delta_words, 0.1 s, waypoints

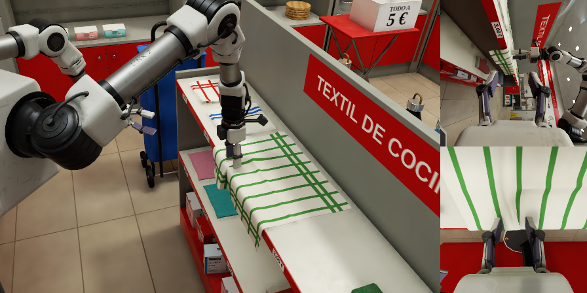R 67 763 995, 5 100 2, 36 0 -93, 46. L -207 746 1154, 94 5 -35, 0 -99 -15, 60. Camera 1686, 2 59 81, 100 -3 0

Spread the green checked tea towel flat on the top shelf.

R down 4 tipaway 0 L right 0 tipnear 1
